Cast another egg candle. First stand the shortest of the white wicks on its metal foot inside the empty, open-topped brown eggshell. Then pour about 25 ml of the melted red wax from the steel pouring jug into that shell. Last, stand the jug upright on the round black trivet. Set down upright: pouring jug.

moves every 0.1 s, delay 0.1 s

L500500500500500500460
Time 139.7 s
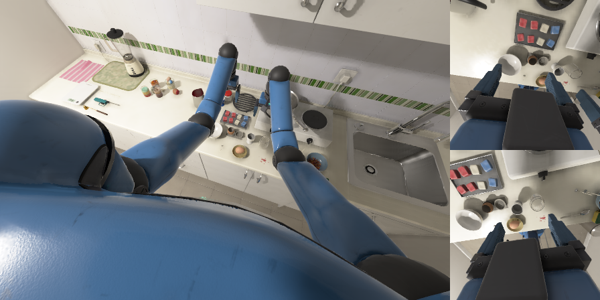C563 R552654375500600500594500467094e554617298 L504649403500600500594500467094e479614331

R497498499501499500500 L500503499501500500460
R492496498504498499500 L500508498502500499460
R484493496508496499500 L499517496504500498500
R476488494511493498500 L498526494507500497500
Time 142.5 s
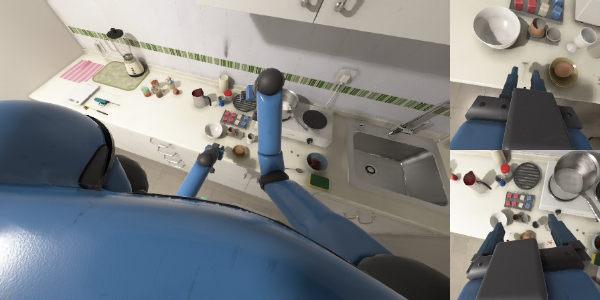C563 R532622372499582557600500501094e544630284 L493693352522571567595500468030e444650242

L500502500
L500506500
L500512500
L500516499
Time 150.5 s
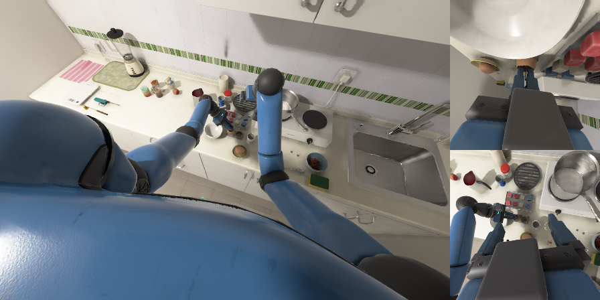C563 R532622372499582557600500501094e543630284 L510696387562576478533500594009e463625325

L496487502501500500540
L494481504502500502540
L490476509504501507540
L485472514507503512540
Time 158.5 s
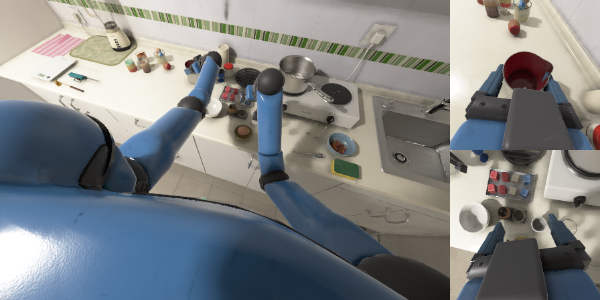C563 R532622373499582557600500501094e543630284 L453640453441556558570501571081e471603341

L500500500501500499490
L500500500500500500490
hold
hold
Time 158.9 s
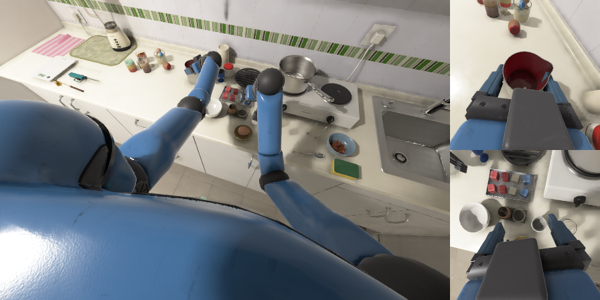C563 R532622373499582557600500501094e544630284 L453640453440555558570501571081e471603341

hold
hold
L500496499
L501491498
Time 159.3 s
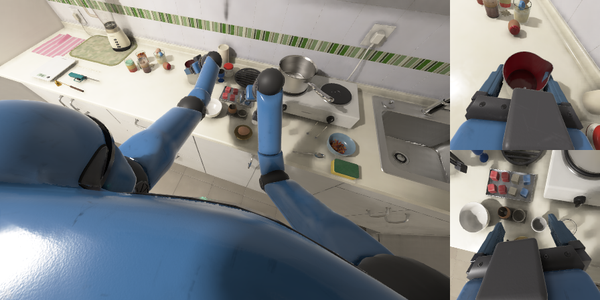C563 R532622373499582557600500501094e544630284 L453640453440556558570501571081e471603341

L502483497501501500500
L503477494501502500500
L504476491500505500500
L505479489500508500500
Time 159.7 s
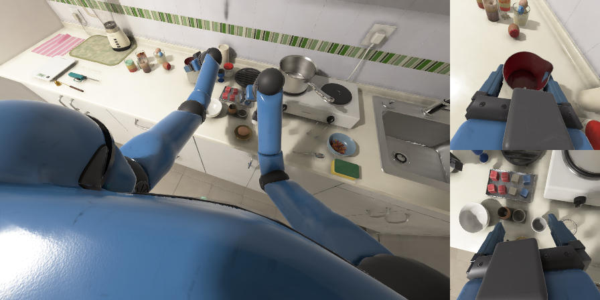C563 R532622372499582557600500501094e544630284 L454634451442556559571500570081e471607338

L505485488500512500500
L506490487501515500500
L507493486501517500500
L507495486500518501500
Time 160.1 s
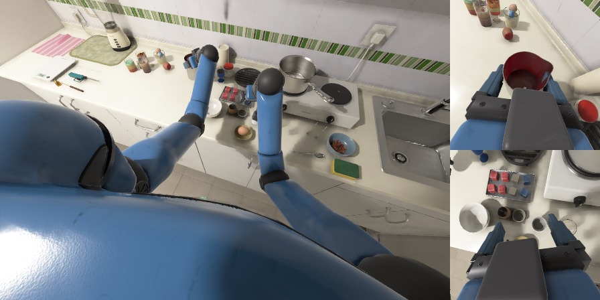C563 R532622372499582557600500501094e544630284 L456627446453556569583500556081e468618331

L507494487500518501500
L508494487501518500500
L509495487501518500500
L509495487500518500500
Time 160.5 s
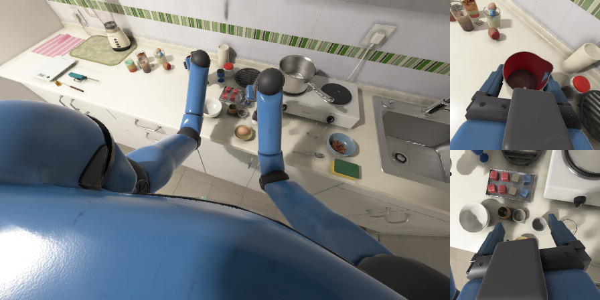C563 R532622373499582557600500501094e544630284 L460625440474556579595500531081e464628323

L510495488500518501500
L510495488500518501500
L509496489500517502500
L509497490500517503500
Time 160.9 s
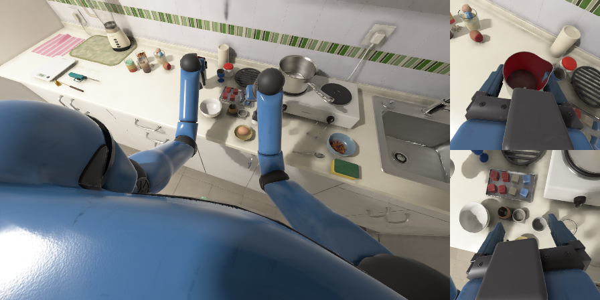C563 R532622373499582557600500501094e544630284 L464624435496556583600501504081e460632318

L509498490499518504500
L510498490499518504500
L510498491500517505500
L510499491500517505500
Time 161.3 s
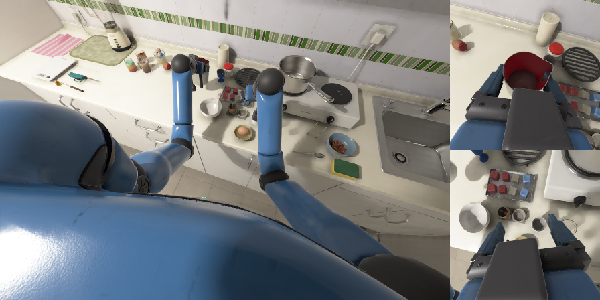C563 R532622373499582557600500501094e544630284 L469623430516557581597507477081e456634316

R500499499 L511498491500517505500
L511497491500517505500
L512498490501517505500
L512498490501517504500
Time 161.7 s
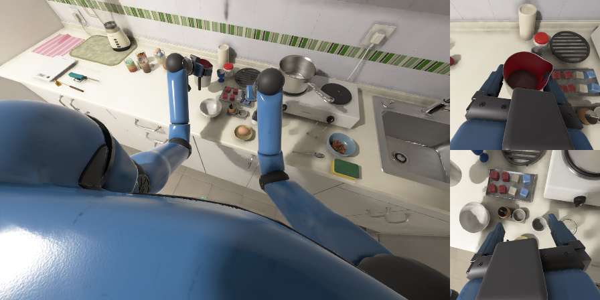C563 R532622372499582557600500501094e544630284 L473623426532559574587514452081e454633317

L513498490501517504500
L513498491502518505500
L514499490502518505500
L515498490502517504500
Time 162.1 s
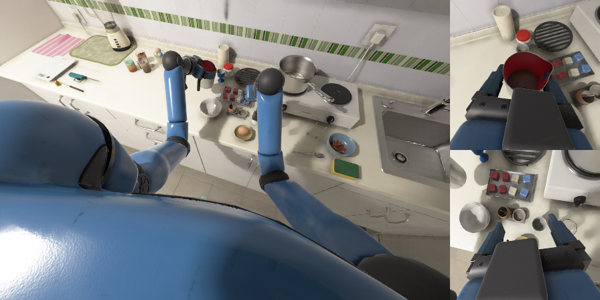C563 R532622372499582557600500501094e544630284 L479622422546560565569521431081e453632318

L515498489503516504500
L515499488504516505500
L516500487505516506500
L517501485506515507500
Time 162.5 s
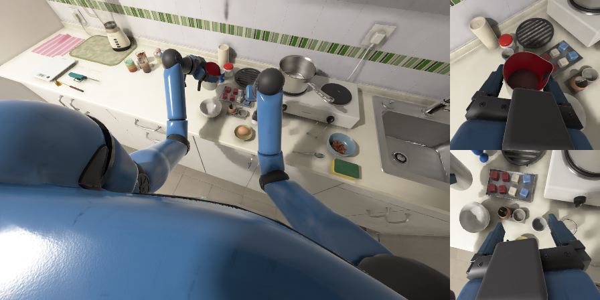C563 R532622372499582557600500501094e544630284 L486623418557561554548529417081e453631319

L518502483508513508500
L518503482509511509500
L518504481510511509500
L519504480511511508500
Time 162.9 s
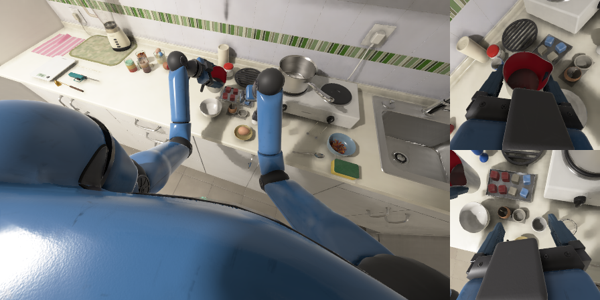C563 R532622372499582557600500501094e544630284 L494624411560563549526543414081e456633317

L518504480512511508500
L516505482512510508500
L513506486511507507500
L509507490511505506500
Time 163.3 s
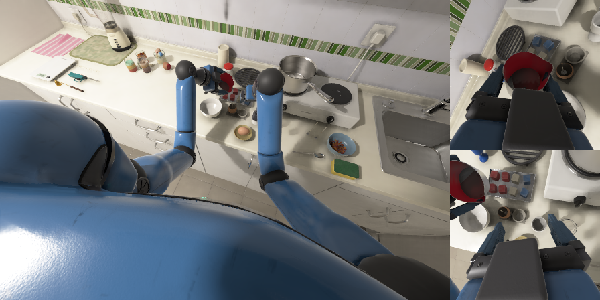C563 R532622372499582557600500501094e543630284 L502626403560562550505560420081e459638309

L505508494510503505500
L502508497508501505500
L501505498506500503500
L500502498504500502500
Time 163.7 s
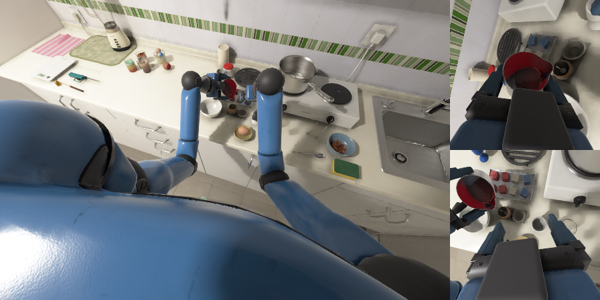C563 R532622372499582557600500501094e543630284 L504630400558559556496571430081e460642302

L500500499
hold
hold
L499499500501500500500
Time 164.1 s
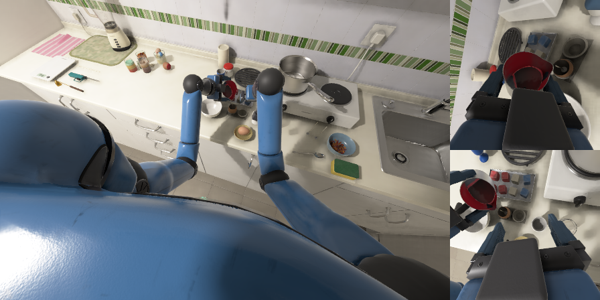C563 R532622372499582557600500501094e543630284 L505631400557558558495573432081e460643301

hold
hold
hold
hold
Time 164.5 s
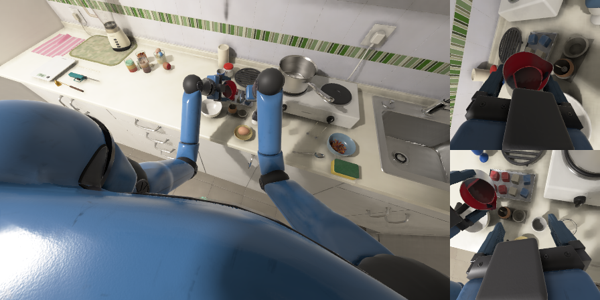C563 R532622372499582557600500501094e543630284 L504631400557558559495574433081e460643301

L500498499
hold
L500498499
hold
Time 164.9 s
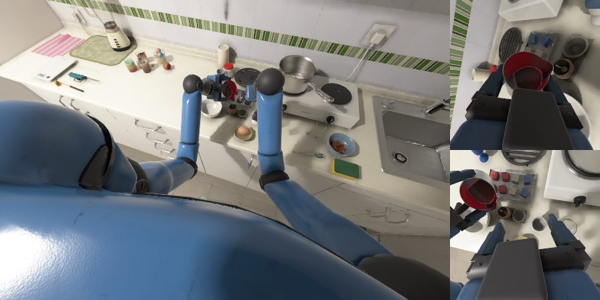C563 R532622372499582557600500501094e543630284 L504631400557558559495574433081e460643300

hold
hold
hold
hold
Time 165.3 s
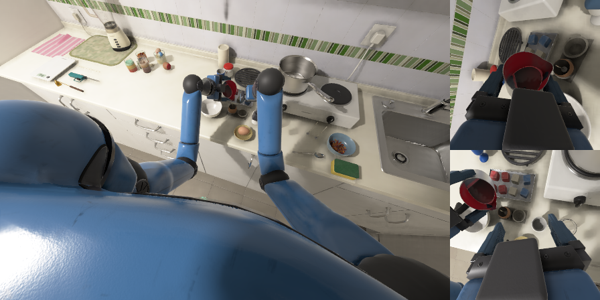C563 R532622372499582557600500501094e543630284 L504631400557558559495574433081e460643301

hold
hold
L499498498504499501500
L499497497508498502500
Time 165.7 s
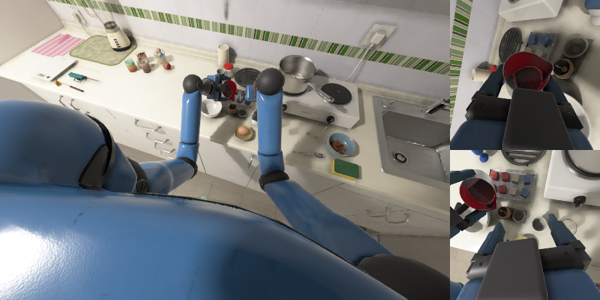C563 R532622372499582557600500501094e543630284 L504631400557558559495574433081e460643301

L500496497509498503500
L501496498508499504500
L501497499507500503500
L500498499506500503500
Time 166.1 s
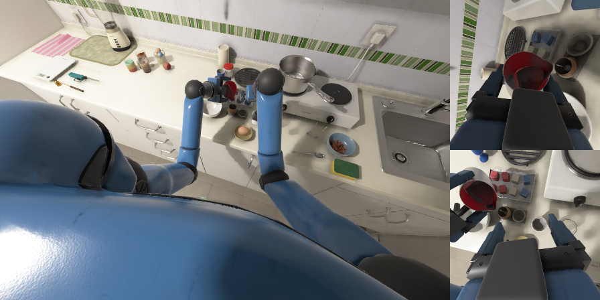C563 R532622372499582557600500501094e544630284 L504630399553553566493581442081e461645296

L500498498505500503500
L501497498504500502500
L501497499503500501500
L500498499502500501500
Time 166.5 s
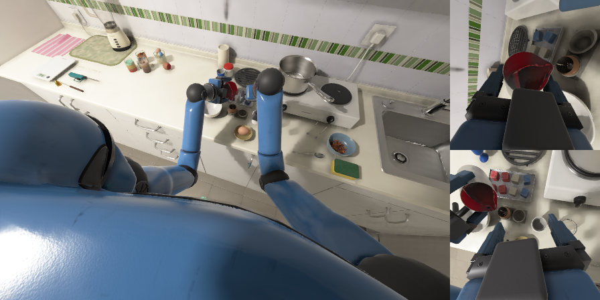C563 R532622372499582557600500501094e544630284 L505630398551550570489585448081e461646293

hold
hold
L500498499501500500500
hold
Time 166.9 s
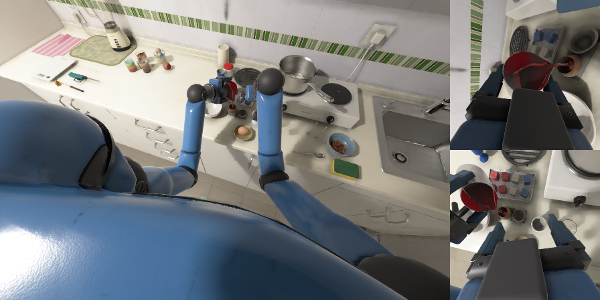C563 R532622372499582557600500501094e543630284 L505630398551549571489585449081e461646293

hold
hold
L500499499501500501500
hold
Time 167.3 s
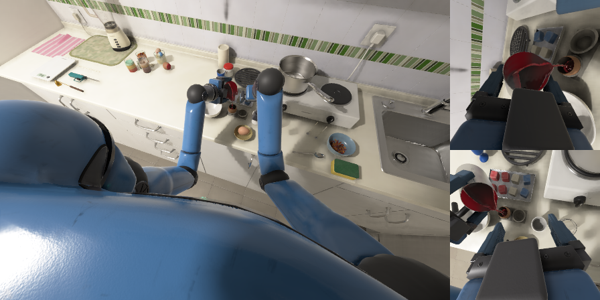C563 R532622372499582557600500501094e543630284 L505629398551549571489585449081e461646293

hold
hold
L500498500501500500500
hold
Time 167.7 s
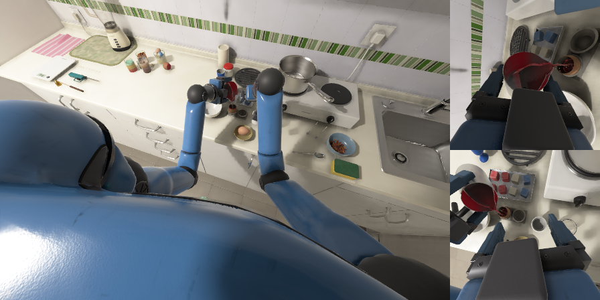C563 R532622372499582557600500501094e543630284 L505629398550549571488586450081e461647292

hold
hold
hold
L499499499501500501500
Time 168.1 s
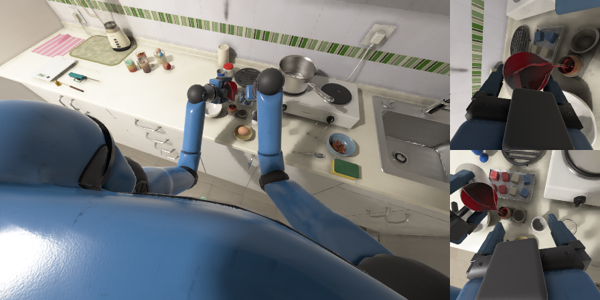C563 R532622372499582557600500501094e543630284 L505629398550549572488586450081e461647292

hold
L500498499501500500500
hold
hold
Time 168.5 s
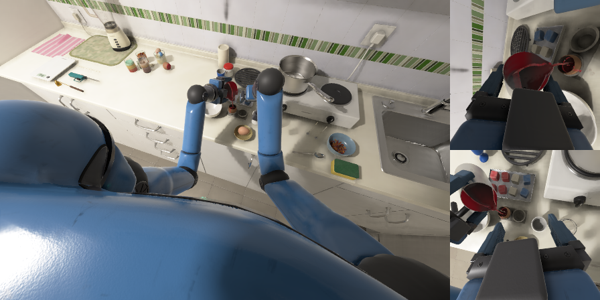C563 R532622372499582557600500501094e543630284 L505629398550548572488586451081e461647292

hold
L500499499501500501500
hold
L500498499501500500500
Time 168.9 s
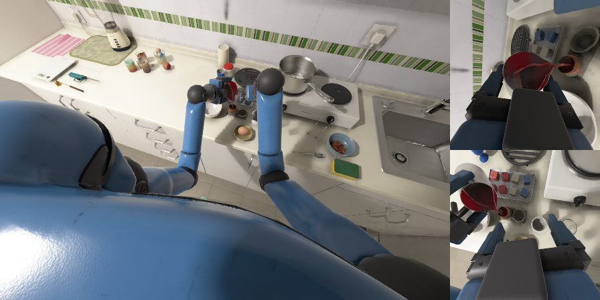C563 R532622372499582557600500501094e543630284 L505629398550548572487586451081e461647292

L500498499
hold
hold
L500499499501500501500
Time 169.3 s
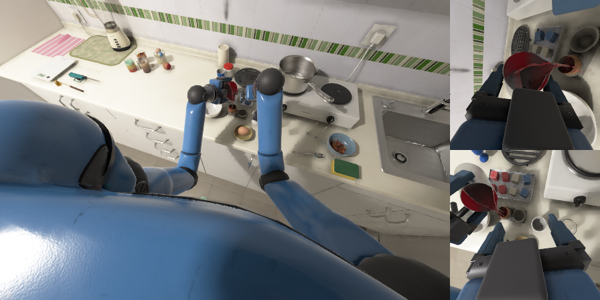C563 R532622372499582557600500501094e543630284 L505629398550548572487587451081e461647292

hold
L500498499
L500498499501500500500
hold
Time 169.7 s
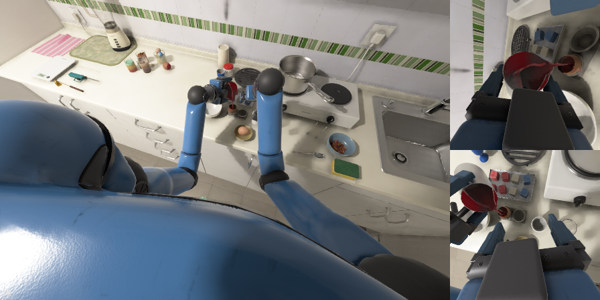C563 R532622372499582557600500501094e543630284 L505629398549548573487587452081e461647291

hold
hold
L500498499501500500500
hold
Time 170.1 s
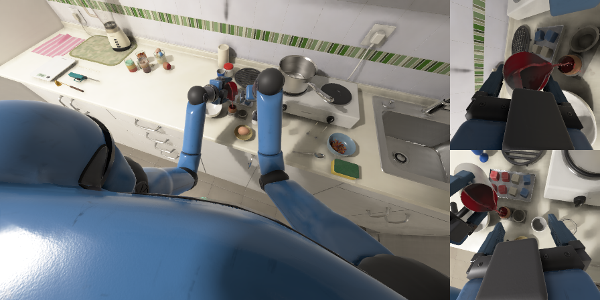C563 R532622372499582557600500501094e543630284 L505629398549547573487587452081e461647291

L500499499501500501500
L500499500
L500499500500500500500
L499500500498500498500
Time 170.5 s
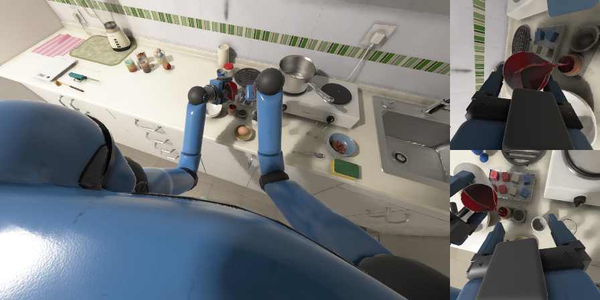C563 R532622372499582557600500501094e543630284 L505629398549547573486587453081e461647291

L499501501496500497500
L499501501494500497500
L498501501493500497500
L498501502493500496500
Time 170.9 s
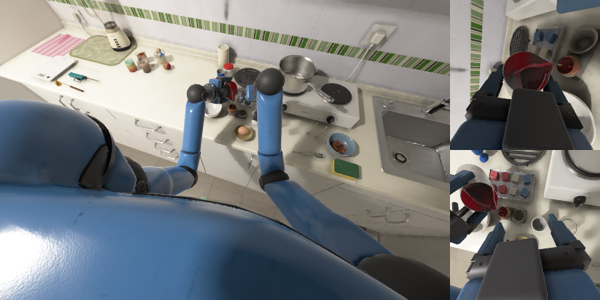C563 R532622372499582557600500501094e544630284 L505630398551550570490585448081e461646293

L499499502494500496500
L500499500496500498500
L500499500
L500498500500500500500
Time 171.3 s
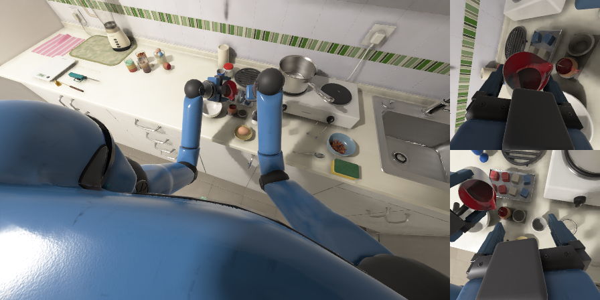C563 R532622372499582557600500501094e544630284 L504630399554554565494579439081e461645297

hold
hold
hold
hold
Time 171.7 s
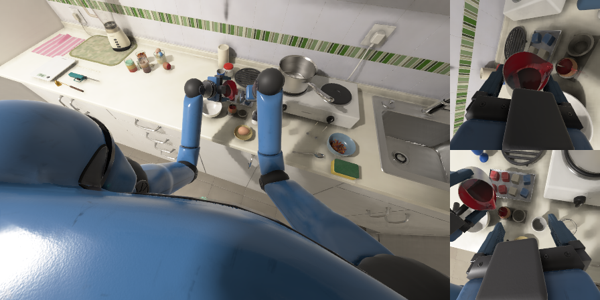C563 R532622372499582557600500501094e543630284 L504630399554554565494579439081e461645297

hold
L500499499
hold
hold
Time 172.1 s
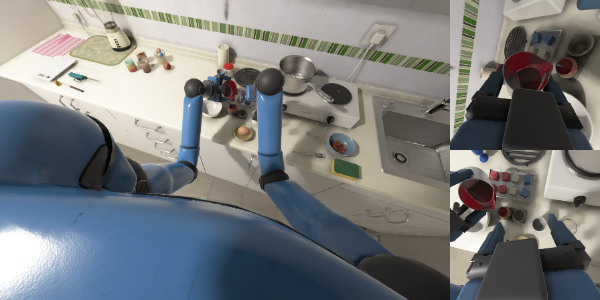C563 R532622372499582557600500501094e543630284 L504630399554554565494579439081e461645297

hold
hold
hold
hold
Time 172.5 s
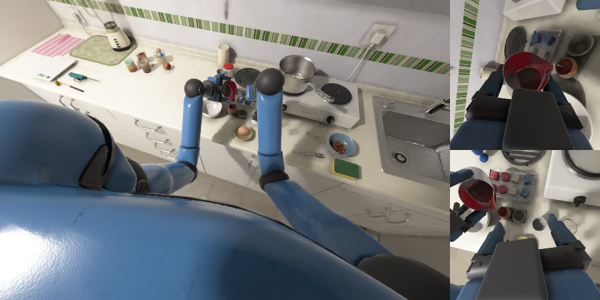C563 R532622372499582557600500501094e543630284 L504630399554554565494579439081e461645297

hold
L500498500498500499500
L500496500496501499500
L499493501493501498500
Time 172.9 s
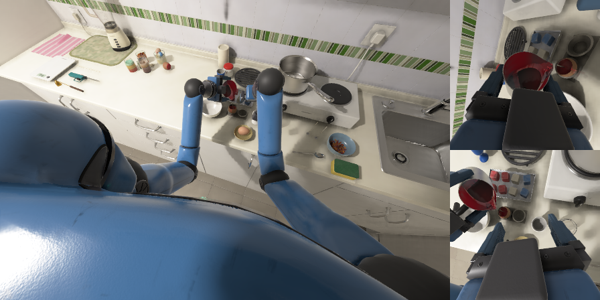C563 R532622372499582557600500501094e543630284 L504630399554554564494578438081e461644298

L499490502490501495500
L500490504487500494500
L501490506486497493500
L503491509486494492500
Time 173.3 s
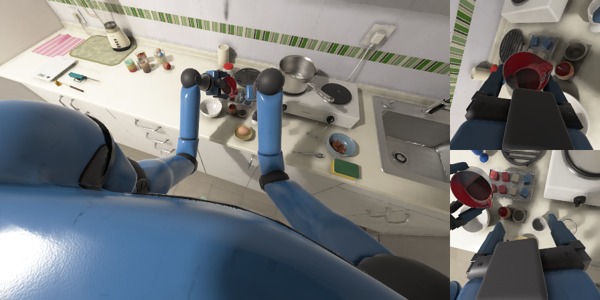C563 R532622372499582557600500501094e543630284 L504627401558560555498568427081e460640306

L504493511487493491500
L505494512488491491500
L506495513489490492500
L508496514489489492500
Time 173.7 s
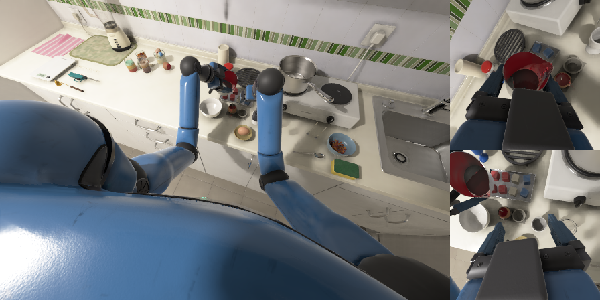C563 R532622372499582557600500501094e543630284 L506624406561563548518548414081e462634315

L509496514489489491500
L510497516491488490500
L512498519492488490500
L517499524493487491500
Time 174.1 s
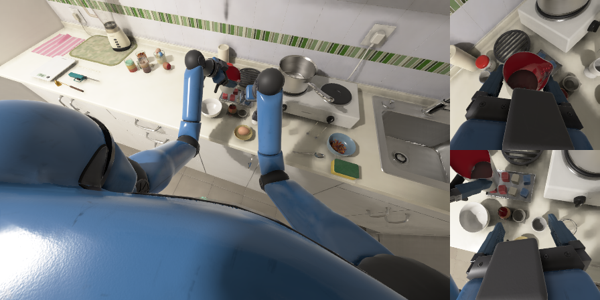C563 R532622372499582557600500501094e543630284 L510623412562562548536532412081e463631319

L521501529494485492500
L524503533495484493500
L525503535495484493500
L526503535496484492500
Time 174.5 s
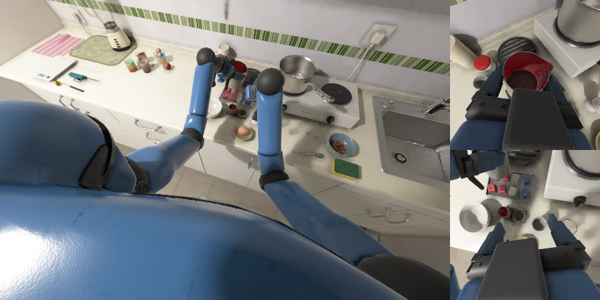C563 R532622372499582557600500501094e544630284 L519624425558560555558517420081e469626324

L526503534497484492500
L525504531498486493500
L523505529499489494500
L519508526499492496500
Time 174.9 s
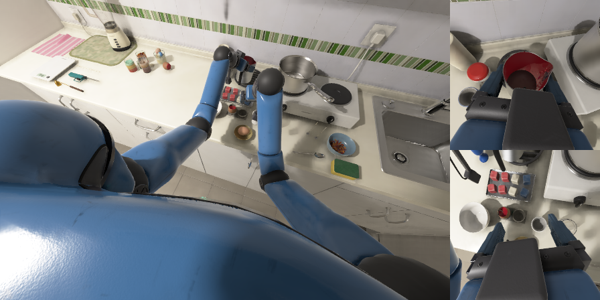C563 R532622372499582557600500501094e543630284 L530627441551557564576505435081e476616330

L516510521499495498500
L511511515
L507510510
L504508505
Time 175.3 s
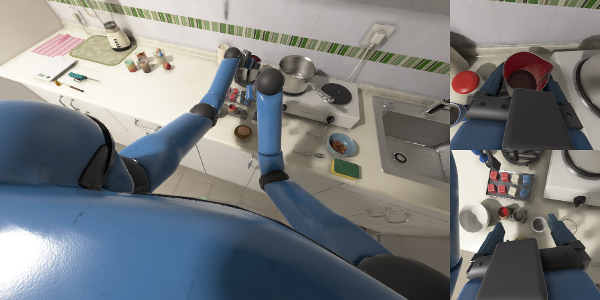C563 R532622372499582557600500501094e543630284 L538632451548556568581500442081e481605336

L501506502
L500503500
L500501499
L500500499
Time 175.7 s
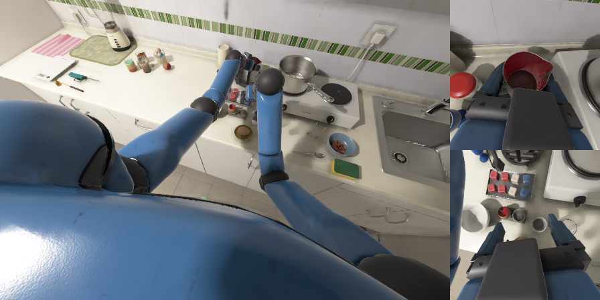C563 R532622372499582557600500501094e543630284 L539635452548556568581501442081e482602338

hold
hold
L500501500500500500514
hold
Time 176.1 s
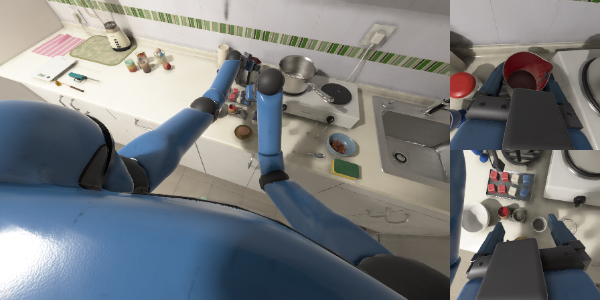C563 R532622372499582557600500501094e543630284 L539635453548555568581501442081e483601338

hold
hold
hold
hold
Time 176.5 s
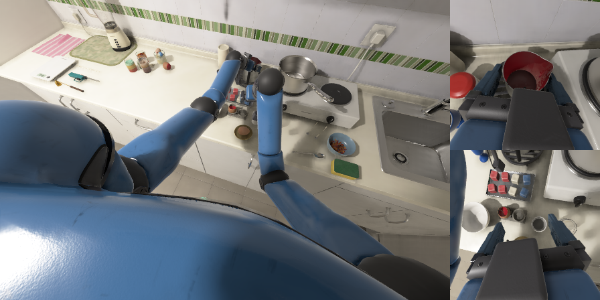C563 R532622372499582557600500501094e543630284 L539636453548556568581501442094e483601338

hold
hold
L498497497
L496495494
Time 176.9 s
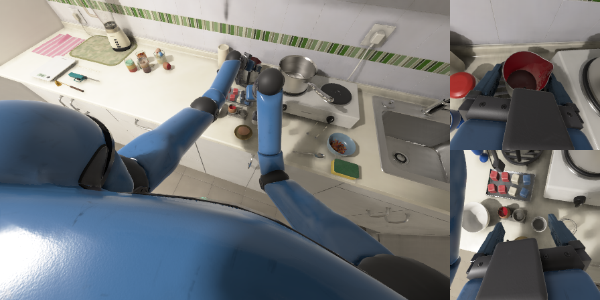C563 R532622373499582557600500501094e543630284 L539635453548555568581501442094e483601338

L493491490
L490487486
L487485482
L485483480
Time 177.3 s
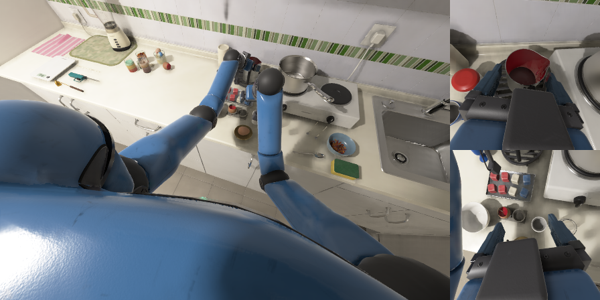C563 R532622372499582557600500501094e543630284 L536632448548555568581501442094e480609334

L485482479
L485482479
L487484481
L489487485
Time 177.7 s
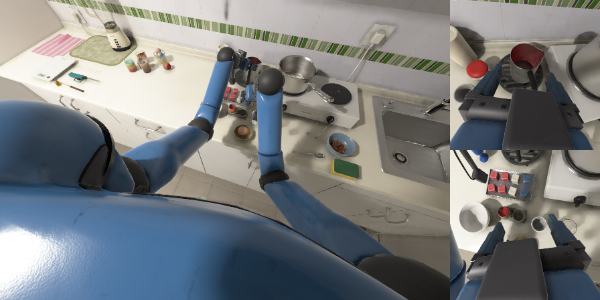C563 R532622372499582557600500501094e544630284 L529624439548555568581501442094e477619328

L492490489
L495494493
hold
hold
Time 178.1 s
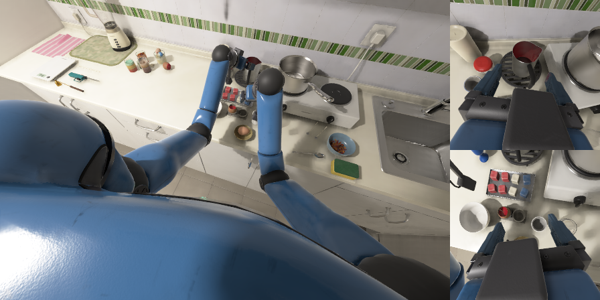C563 R532621373499582557600500501094e544630284 L526620434548555568581501442094e475622326

hold
hold
hold
hold
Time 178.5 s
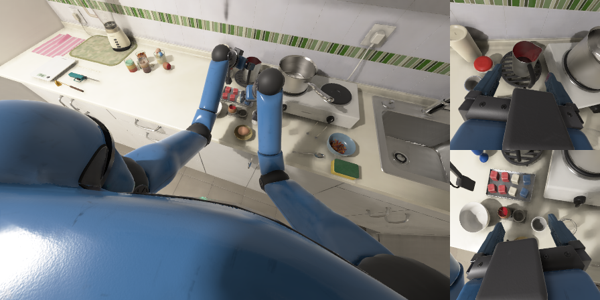C563 R532622372499582557600500501094e543630284 L526620434548555568581501442094e475622326

hold
hold
hold
hold
